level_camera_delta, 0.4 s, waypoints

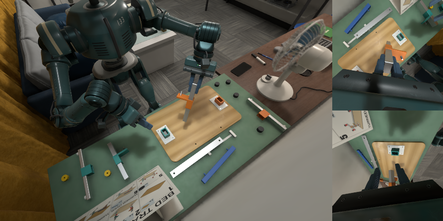R -97 496 273, 50 87 2, -58 32 75, 42. L 93 464 406, -18 92 -36, -93 -4 36, 18. Base. Camera 697, -3 83 55, 100 4 0

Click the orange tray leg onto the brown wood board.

R500500500 L577497540525455503483
